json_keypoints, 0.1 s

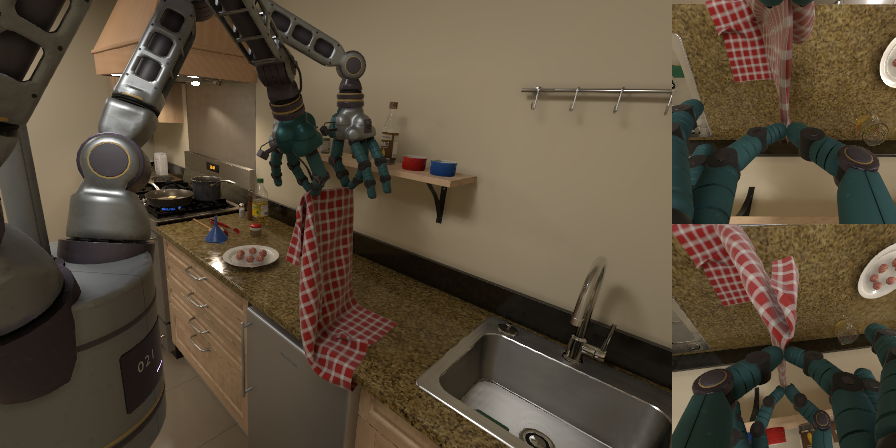R 477 408 450, 25 41 -88, -70 71 13, 0, tips 0 -16 232, 37 125 232, 0 12 235, -37 124 232. L 597 525 452, 8 8 -99, -71 71 0, 0, tips 0 18 231, 37 -125 232, 0 -8 234, -37 -124 232. Camera 541 -620 669, 2 95 -31, 100 0 7
{"right": {"points": [447.4, 359.2, 555.9, 483.9, 401.3, 449.1, 469.9, 415.4, 451.8], "thumb": [0.0, -15.8, 231.9], "index": [36.8, 124.8, 231.8], "middle": [0.0, 12.1, 235.3], "ring": [-36.8, 124.3, 232.0]}, "left": {"points": [587.7, 515.5, 571.2, 589.7, 531.7, 451.9, 603.8, 517.5, 451.9], "thumb": [0.0, 18.3, 231.1], "index": [36.8, -124.5, 232.1], "middle": [0.0, -8.0, 233.7], "ring": [-36.8, -124.4, 232.2]}}

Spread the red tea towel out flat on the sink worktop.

{"right": {"points": [428.0, 383.5, 521.4, 459.6, 427.3, 413.8, 445.6, 441.3, 417.2], "thumb": [0.0, -4.3, 227.8], "index": [36.9, 124.9, 231.7], "middle": [0.0, -6.2, 227.3], "ring": [-36.9, 124.5, 232.0]}, "left": {"points": [565.0, 544.1, 536.3, 565.2, 558.5, 416.7, 579.3, 544.4, 416.7], "thumb": [0.0, 9.7, 227.4], "index": [36.9, -125.2, 231.3], "middle": [0.0, 6.9, 226.8], "ring": [-36.9, -125.0, 231.4]}}
